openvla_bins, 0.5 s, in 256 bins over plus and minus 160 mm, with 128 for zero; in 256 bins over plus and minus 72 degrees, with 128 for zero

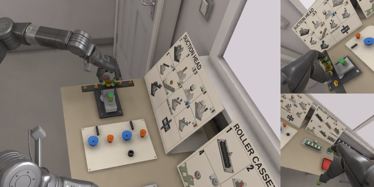R -133 258 644, -12 67 74, 99 3 13, 96, tips 15 -12 123, 21 106 124, 4 106 125, -13 107 122, -28 104 102. L -130 -47 1150, -12 66 74, -97 10 -24, 21, tips 14 -29 124, 24 -65 125, 6 -65 125, -10 -41 57, -22 -42 52. Base. Camera 954, 11 -66 -74

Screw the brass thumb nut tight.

128 128 128 128 128 128 255 128 128 128 128 128 128 128 128 128 128 128 128 128 128 128 128 128 129 117 188 196 17 129 128 128 128 128 128 128 128 128 128 126 127 128 128 128 128 128 128
